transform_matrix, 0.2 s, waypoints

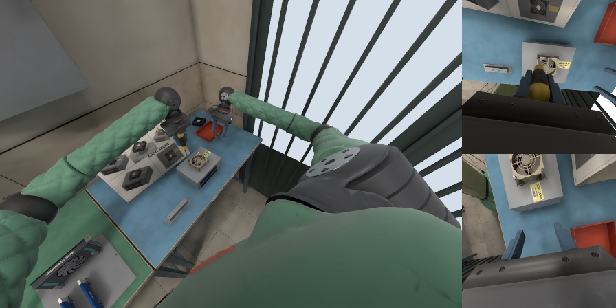R 684 -402 163, -12 41 -91, 96 28 0, 60. L 658 -184 256, 0 1 -100, 16 -99 0, 29. Base. Head -38 50. Camera 125 -54 767, 50 -39 -77, -62 -79 0
right matrix: -0.257 0.959 -0.117 0.684 0.869 0.282 0.407 -0.402 0.423 0.003 -0.906 0.163; gripper: 0.060
left matrix: 0.987 0.162 0.004 0.658 0.162 -0.987 0.005 -0.184 0.005 -0.005 -1.000 0.256; gripper: 0.029
base: 0.000 0.000 0.000
head: -0.664 0.872

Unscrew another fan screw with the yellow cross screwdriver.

right matrix: -0.257 0.959 -0.117 0.684 0.869 0.282 0.407 -0.402 0.424 0.003 -0.906 0.163
left matrix: 0.884 0.467 -0.003 0.658 0.467 -0.884 0.000 -0.184 -0.003 -0.001 -1.000 0.254; gripper: 0.000
